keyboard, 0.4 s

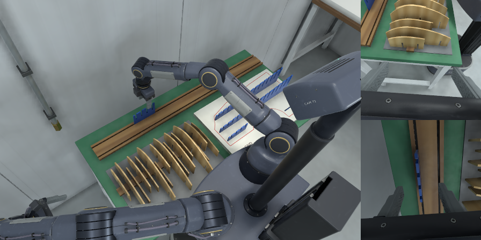R -111 1055 812, 0 100 -1, 61 -1 -79, 60. L -322 980 269, 61 64 46, 61 0 -79, 110. Base. Camera 1191, 5 83 56, 100 -5 0

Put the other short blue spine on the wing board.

R> a3 f12 w1 x17
